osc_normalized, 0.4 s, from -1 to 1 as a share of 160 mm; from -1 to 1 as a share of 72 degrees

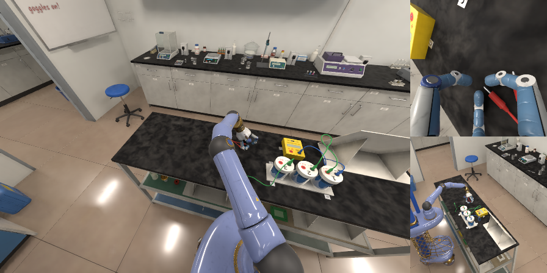R 648 34 11, 2 -57 -82, -2 82 -57, 26, tips 0 -21 133, 18 10 132, -18 11 132. Base. Head 15 47. Camera 17 172 707, 66 18 -73, 26 -97 0

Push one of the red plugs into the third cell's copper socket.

[-0.003, 0.164, -0.003, 0.000, 0.000, 0.000, 0.63, 0.000, 0.000, 0.000, 0.000, 0.000, 0.000, 0.000, 0.000, 0.000, 0.000, 0.000, 0.000, 0.000, 0.000]
